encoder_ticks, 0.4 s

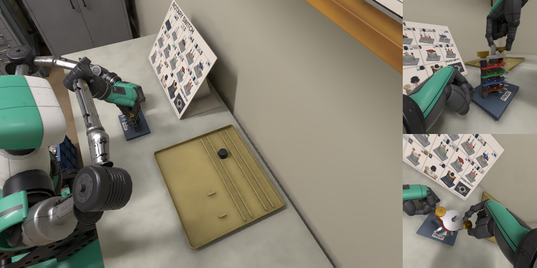R joints 154 20 -88 108 93 -97 94, 479 35 131, 0 0 -100, 99 -12 0, 1, tips 1 35 124, 28 57 124, 6 45 69, -10 42 61, -21 41 56. L joints 107 88 -84 129 141 -21 -21, 517 127 24, 6 -74 -67, -78 39 -49, 0, tips 21 -44 80, 18 -45 124, 6 -43 74, -10 -40 67, -22 -39 60. Torso joints 50. Base. Camera 432 -577 806, 27 51 -82, 89 -45 2
3802,2278,1051,3276,3105,950,3112,1,1,35,124,28,57,124,6,45,69,-10,42,61,-21,41,56,3260,3055,1093,3521,3658,1813,1811,0,21,-44,80,18,-45,124,6,-43,74,-10,-40,67,-22,-39,60,50,0,0,2048

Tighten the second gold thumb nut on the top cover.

3802,2277,1051,3275,3104,950,3111,0,12,40,123,22,53,122,6,45,69,-10,42,61,-21,41,56,3260,3054,1093,3521,3658,1813,1811,0,21,-44,81,17,-48,124,6,-43,74,-10,-40,66,-22,-39,60,50,0,0,2048
